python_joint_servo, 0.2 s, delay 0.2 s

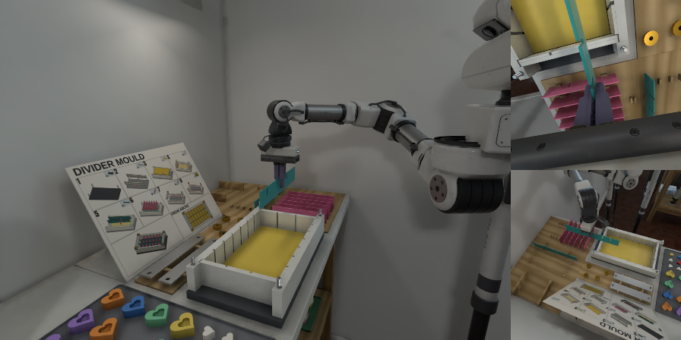R joints 68 110 -80 107 -68 93 -48, 692 -83 143, 1 0 -100, 100 0 1, 2. Torso joints 578. Base. Camera 401 711 397, 42 -88 -24, -91 -42 -3
arm.servo_j([1.179, 1.927, -1.399, 1.862, -1.183, 1.619, -0.843])
arm.gripper.move(0.002)
torso.move(0.578)
base.move(0.000, 0.000, 0.000)

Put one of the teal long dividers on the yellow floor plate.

arm.servo_j([1.083, 1.941, -1.357, 1.990, -1.144, 1.594, -0.622])
arm.gripper.move(0.000)
